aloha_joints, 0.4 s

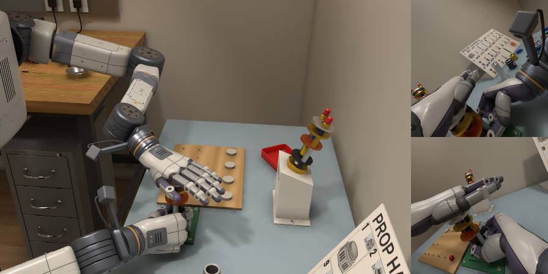R joints 15 44 -29 107 87 -25 28, 538 -107 864, 5 93 -36, 99 -1 12, 7, tips 22 32 123, 17 63 125, 6 44 67, -10 41 59, -22 40 54. L joints 73 15 -89 103 13 -57 72, 555 -145 903, 38 -27 -88, -72 51 -47, 29, tips 55 -104 74, 26 -143 96, 4 -153 102, -18 -144 98, -40 -123 85. Torso joints 629. Base. Camera 677 -840 1475, -9 86 -50, 99 11 1
[1.269, 0.255, -1.561, 1.802, 0.234, -1.003, 1.259, 0.31, 0.055, -0.104, 0.074, 0.026, -0.143, 0.096, 0.004, -0.153, 0.102, -0.018, -0.144, 0.098, -0.040, -0.123, 0.085, 0.254, 0.761, -0.506, 1.861, 1.519, -0.435, 0.496, 0.07, 0.022, 0.032, 0.123, 0.017, 0.063, 0.125, 0.006, 0.044, 0.067, -0.010, 0.041, 0.059, -0.022, 0.040, 0.054, 0.629, 0.000, 0.000, 0.000]

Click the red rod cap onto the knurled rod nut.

[1.252, 0.257, -1.566, 1.792, 0.209, -0.988, 1.268, 0.30, 0.055, -0.104, 0.074, 0.026, -0.143, 0.096, 0.004, -0.153, 0.102, -0.018, -0.145, 0.098, -0.040, -0.123, 0.085, 0.257, 0.755, -0.520, 1.841, 1.510, -0.447, 0.494, 0.00, 0.016, 0.038, 0.122, 0.016, 0.056, 0.123, 0.006, 0.044, 0.068, -0.010, 0.042, 0.060, -0.021, 0.040, 0.055, 0.628, 0.000, 0.000, 0.000]
